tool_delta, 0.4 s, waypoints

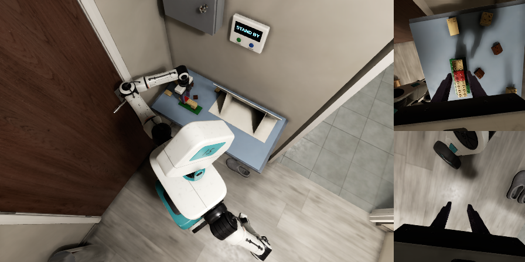R 258 1688 -13, 0 100 0, 43 0 91, 50. L -100 1180 747, 0 100 0, 55 0 84, 46. Base. Camera 2128, -2 92 40, 100 2 0

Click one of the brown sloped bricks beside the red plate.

L500500475500500500498 B500500500
